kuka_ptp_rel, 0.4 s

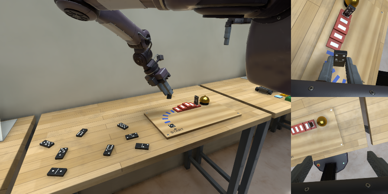R joints 133 34 -117 100 -84 34 149, 481 -174 337, 0 0 -100, 0 -100 0, 110. L joints 96 51 -116 95 -45 27 -98, 501 147 120, -4 -56 -83, -84 -43 33, 24. Torso joints 755. Base. Camera -148 397 379, 91 -19 -38, -22 -98 -2

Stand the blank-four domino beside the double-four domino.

R: PTP_REL {A1 -0.23, A2 0.10, A3 -0.05, A4 0.20, A5 0.25, A6 -0.27, A7 0.20}
L: PTP_REL {A1 -6.50, A2 1.41, A3 1.35, A4 1.88, A5 15.44, A6 -1.99, A7 -7.99}
L: GRIP(20.7)
SET_torso({t1 2.4})
